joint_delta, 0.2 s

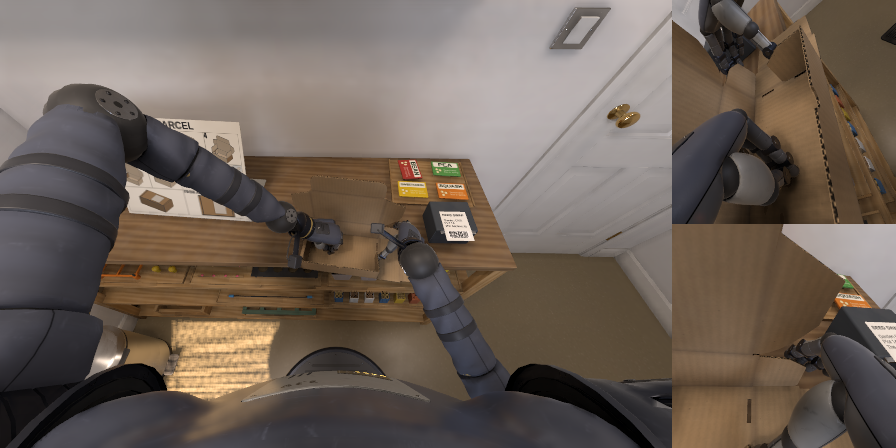R joints -5 15 -22 121 -14 -73 66, 466 -155 864, 24 27 -93, 84 -53 6, 96, tips 16 -7 123, 21 106 124, 4 105 125, -12 106 122, -28 103 103. L joints 96 14 -146 99 -24 -6 111, 452 21 837, 9 1 -100, -17 99 0, 0, tips 13 -49 121, 21 -48 124, 5 -52 125, -13 -51 122, -28 -53 109. Torso joints 767. Base. Head 0 56. Camera 119 0 1467, 56 0 -83, 0 -100 0

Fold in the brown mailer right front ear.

R502497498500500493498496t500504502i500495501m500499500r500499500l500499501 L490499499491497500497500t508469480i498519489m500511494r500500500l500499500 B500500500
